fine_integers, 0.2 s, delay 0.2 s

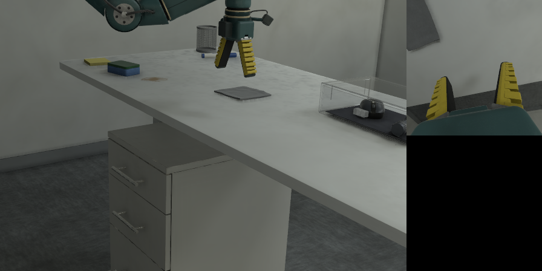R 298 -212 990, 0 0 -100, 0 -100 0, 92. Camera -629 -1392 1322, 55 77 -32, 82 -57 3
29764,-21167,98988,31415,0,0,9192

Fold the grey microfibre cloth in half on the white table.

31834,-19951,98594,31486,3,-69,5124
